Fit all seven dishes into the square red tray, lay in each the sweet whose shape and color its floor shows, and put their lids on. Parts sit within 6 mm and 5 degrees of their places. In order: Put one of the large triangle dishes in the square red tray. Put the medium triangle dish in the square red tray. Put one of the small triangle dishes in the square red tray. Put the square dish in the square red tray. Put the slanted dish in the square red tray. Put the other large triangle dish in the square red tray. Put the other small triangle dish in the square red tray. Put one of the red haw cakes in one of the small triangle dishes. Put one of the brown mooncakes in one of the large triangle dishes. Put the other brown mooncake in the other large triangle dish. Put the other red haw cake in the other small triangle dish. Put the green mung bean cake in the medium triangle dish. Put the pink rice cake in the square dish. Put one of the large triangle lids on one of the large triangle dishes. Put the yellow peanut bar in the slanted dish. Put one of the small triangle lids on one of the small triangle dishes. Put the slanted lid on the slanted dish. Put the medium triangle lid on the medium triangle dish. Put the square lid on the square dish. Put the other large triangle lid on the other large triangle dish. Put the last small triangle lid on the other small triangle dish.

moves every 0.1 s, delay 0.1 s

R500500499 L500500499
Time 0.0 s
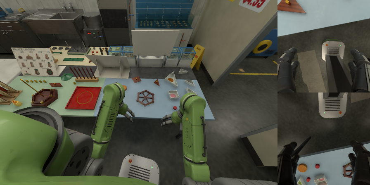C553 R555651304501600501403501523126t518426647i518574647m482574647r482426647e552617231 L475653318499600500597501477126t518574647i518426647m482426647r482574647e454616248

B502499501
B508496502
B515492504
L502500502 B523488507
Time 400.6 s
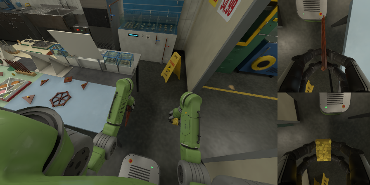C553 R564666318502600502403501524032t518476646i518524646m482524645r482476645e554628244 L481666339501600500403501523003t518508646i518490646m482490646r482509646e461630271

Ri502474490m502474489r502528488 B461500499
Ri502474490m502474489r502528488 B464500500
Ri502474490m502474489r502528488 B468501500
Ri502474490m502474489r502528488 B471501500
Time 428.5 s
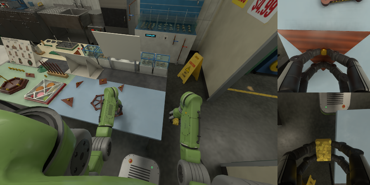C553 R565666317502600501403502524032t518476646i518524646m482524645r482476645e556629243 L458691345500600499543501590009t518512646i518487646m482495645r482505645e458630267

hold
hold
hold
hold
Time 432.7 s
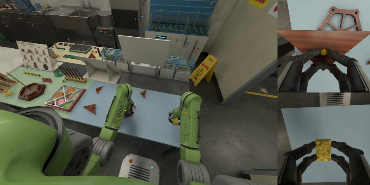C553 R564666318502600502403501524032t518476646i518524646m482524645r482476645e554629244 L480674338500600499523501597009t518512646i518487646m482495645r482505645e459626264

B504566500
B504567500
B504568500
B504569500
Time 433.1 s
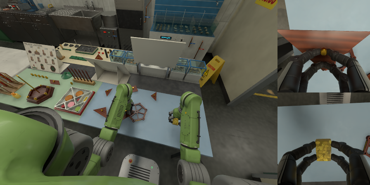C553 R564666318502600501403501524032t518476646i518524646m482524645r482476645e554629243 L480674338500600499523501597009t518512646i518487646m482495645r482505645e459626264

B505570500
B505571501
B504572501
B504572500
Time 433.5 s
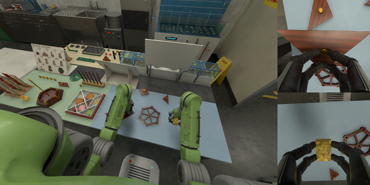C553 R564666318502600501403501524032t518476646i518524646m482524645r482476645e554629243 L480674338500600499523501597009t518512646i518487646m482495645r482505645e459626264

B504571500
B505571500
B504571500
B504570500
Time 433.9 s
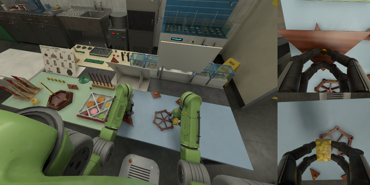C553 R564666318502600501403501524032t518476646i518524646m482524645r482476645e554629244 L480674338500600499523501597009t518512646i518487646m482495645r482505645e459626264

B504569500
Li501542471 B505568500
Li501542471 B504567500
Li501542471 B504565501
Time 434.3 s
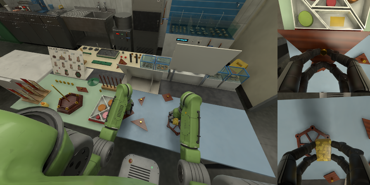C553 R564666318502600501403502524032t518476646i518524646m482524645r482476645e554629243 L480674338500600499523501597009t518512646i518487646m482495645r482505645e459626264

Li501542471 B504563501
Li501542471 B504561500
Li501542471 B503558500
Li501542471 B503556500
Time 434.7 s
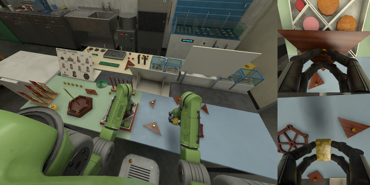C553 R564666318502600501403502524032t518476646i518524646m482524645r482476645e554629243 L480674338500600499523501597009t518512646i518487646m482495645r482505645e459626264

Li501542471 B503553500
Li501542471 B503551500
Li501542471 B503547500
Li501542471 B503544500
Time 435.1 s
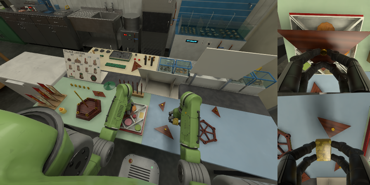C553 R564666318502600501403502524032t518476646i518524646m482524645r482476645e555629243 L481674338500600499523501597009t518512646i518487646m482495645r482505645e460626264

Li501542471 B503541500
Li501542471 B502538500
Li501542471 B502534500
Li501542471 B502530500
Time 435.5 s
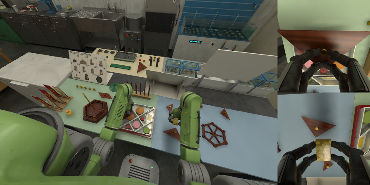C553 R564666317502600501403502524032t518476646i518524646m482524645r482476645e555629243 L481674338500600499523501597009t518512646i518487646m482495645r482505645e460626264

Li501542471 B502526500
Li502542471 B501523500
Li502542471 B501519500
Li502542471 B501514500
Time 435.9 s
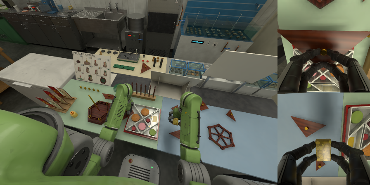C553 R564666318502600501403502524032t518476646i518524646m482524645r482476645e556629243 L481674338500600499523501597009t518512646i518487646m482495645r482505645e461626264

Li502542471 B501510500
Li502542471 B500506500
Li502542471
Li502542471
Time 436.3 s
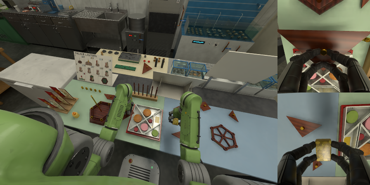C553 R564666318502600501403502524032t518476646i518524646m482524645r482476645e555629243 L481674338500600499523501597009t518512646i518487646m482495645r482505645e460626264

Li502542471
Li502542471
Li502542471
Li502542471
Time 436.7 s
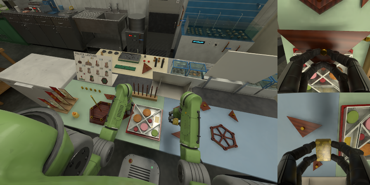C553 R564666318502600501403501524032t518476646i518524646m482524645r482476645e554629244 L480674338500600499523501597009t518512646i518487646m482495645r482505645e459626264

Li502542471
Li502542471
Li502542471
Li502542471
Li502542471
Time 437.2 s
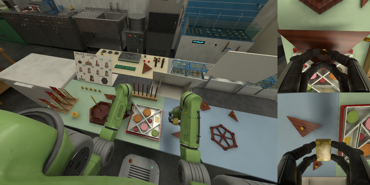C553 R564666318502600501403501524032t518476646i518524646m482524645r482476645e554629243 L480674338500600499523501597009t518512646i518487646m482495645r482505645e459626264

R497501501 Li502542471
R492502503 Li502542471
R485505506e498500504 Li502542471
R478509510e497502507 Li502542471
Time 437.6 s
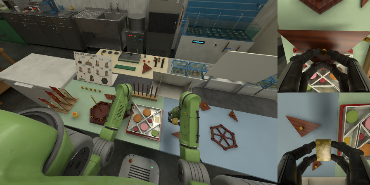C553 R562667319502600501403502524032t518476646i518524646m482524645r482476645e554629245 L480674338500600499523501597009t518512646i518487646m482495645r482505645e459626264

R471512515e496506511 Li502542471e500500501
R465515517500499500500 Li502542471
R463515518 Li502542471
R464516518 Li502542471
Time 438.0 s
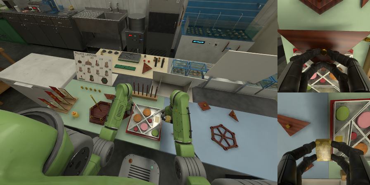C553 R549672325502600501403502523032t518476646i518524646m482524645r482476645e551631251 L480673338500600499523501597009t518512646i518487646m482495645r482505645e459626264

R471517515 Li502542471
R480517510 Li502542471
R490517504 Li502542471
R497517500 Li502542471
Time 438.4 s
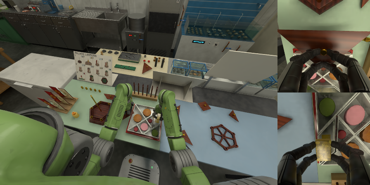C553 R539679331503600500403502523032t518476646i518524646m482524645r482476645e549634255 L480673338500600499523501597009t518512646i518487646m482495645r482505645e459626264

R499513499 Li502542471
R500509499 Li502542471
R501505499 Li502542471
Li502542471
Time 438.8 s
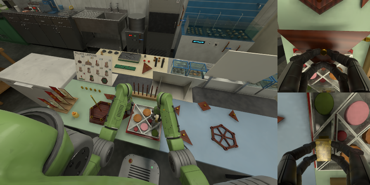C553 R538685331502600501403502523032t518476646i518524646m482524645r482476645e549636254 L480673338500600499523501597009t518512646i518487646m482495645r482505645e459626264

R500499499501499500500 Li502542471
Li502542471
Re500496500 Li502542471
R500501499 Li502542471
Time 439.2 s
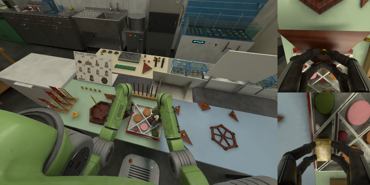C553 R538685331502600502403502523032t518476646i518524646m482524645r482476645e549636254 L480673338500600499523501597009t518512646i518487646m482495645r482505645e459625264

R499505500 Li502542471
R498506500 Li502542471
Li502542471
Li502542471
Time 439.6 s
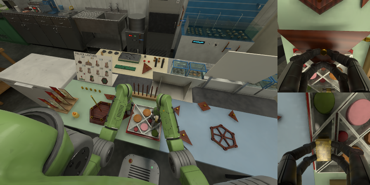C553 R538688332502600501403502523032t518476646i518524646m482524645r482476645e549637254 L480674338500600499523501597009t518512646i518487646m482495645r482505645e459626264

Li502542471
Ri500476491m500475490r500525490 Li502542471
Rt500508497i500488496m500488496r500513496 Li502542471
Rt500499500i500500501m500500501r500500501 Li502542471
Ri500501500m500501500r500499500 Li502542471
Rt500499500i500501500m500501500r500499500 Li502542471
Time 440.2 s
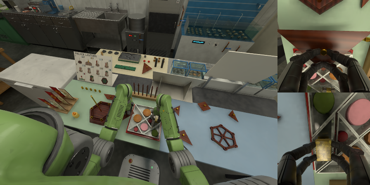C553 R538688332502600502403502523034t518474646i518525646m482525646r482475646e549637254 L480674338500600499523501597009t518512646i518487646m482495645r482505645e459626264

Rt500499499i500501499m500501499r500499499 Li502542471
Rt500499500i500501500 Li502542471
Ri500501500 Li502542471
Li502542471
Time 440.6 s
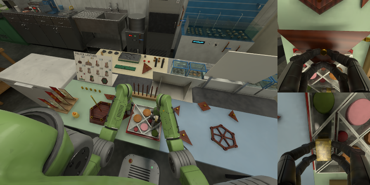C553 R538688332502600502403502523037t518473646i518526646m482526645r482473645e549637254 L480674338500600499523501597009t518512646i518487646m482495645r482505645e459626264

Li502542471
Ri500501500m500501501r500499501 Li502542471
Rt500499500i500502500m500502501 Li502542471
Rr500498501 Li502542471
Ri500502501 Li502542471
Li502542471
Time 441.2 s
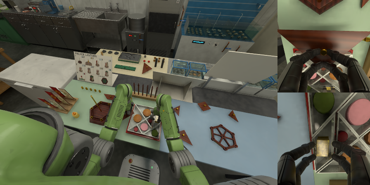C553 R538687332502600502403502523040t518472646i518528646m482528646r482471646e549637254 L480674338500600499523501597009t518512646i518487646m482495645r482505645e459626264

Rm500501500 Li502542471
R500497499 Li502542471
R500493499 Li502542471
R502486500 Li502542471
R505479503 Li502542471
R510481507504500499500 Li502542471
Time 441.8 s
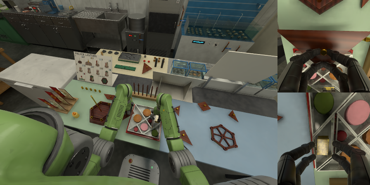C553 R538685332502600502403502523041t518472646i518529647m482529646r482471646e549636254 L480674338500600499523501597009t518512646i518487646m482495645r482505645e459626264

R517488511511500498500 Li502542471
R523493515515501496500 Li502542471
R525494518517501496500 Li503542471
R523495517515500496500 Li503542471
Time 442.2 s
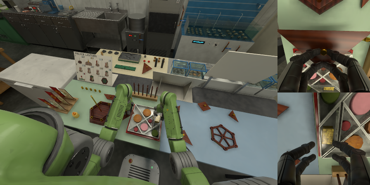C553 R546678338506598517403501523041t518472646i518529647m482529646r482471646e551637251 L480674338500600499523501597009t518512646i518487646m482495645r482505645e459626264

R517497512511500497500 Li503542471
R509498506507500499500 Li503542471
R503499502 Li503542471
Li503542471
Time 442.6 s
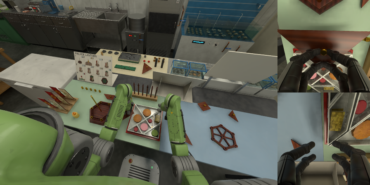C553 R552677343508595531403501523041t518472646i518529647m482529646r482471646e552639249 L480674338500600499523501597009t518512646i518487646m482495645r482505645e459626264

R500499499 Li503542471
Ri500502500m500499501r500501501 Li503542472
Rt500515501i500518500m500492502r500508502 Li503542472
Rt500526493i500519501m500482495r500518495 Li503542471
Rt500532484i500519500m500482495r500518495 Li503542471
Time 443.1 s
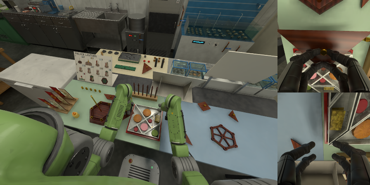C553 R552677343508595531403501523042t518474646i518532647m482528647r482473647e552639249 L480674338500600499523501597009t518512646i518487646m482495645r482505645e459626264

Rt501531479i500519498m500483494r500517494 Li503542471
Rt500526478i500519497m500484492r500516492 Li503542472
Rt500520482i500519497m500484492r500516492 Li503542472
Rt500516484i500519495m500485491r500515491 Li503542472
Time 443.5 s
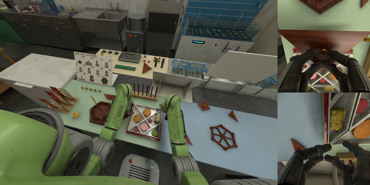C553 R552677343508595531403501523027t518517623i518560646m482506640r482494640e552639249 L480674338500600499523501597009t518512646i518487646m482495645r482505645e459626264

Ri500518494m500485491r500515491 Li503542471
Rt500504490i500516494 Li503542471
Ri500511496m500485491r500515491 Li503542472
Rt500499496i500508497 Li503542472
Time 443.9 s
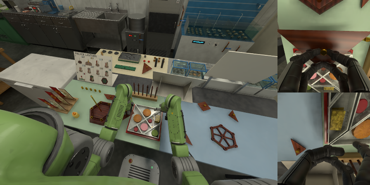C553 R552677343508595531403501523035t518529608i518581640m482505640r482495640e552639249 L480674338500600499523501597009t518512646i518487646m482495645r482505645e459626264

Rt500499496i500507497 Li503542472
Rt500499496i500507497 Li503542471
R502500499499501498500t500499496i500506498m500485491r500515491 Li503542471
R505500499498501495500t500500497i500505498 Li503542472
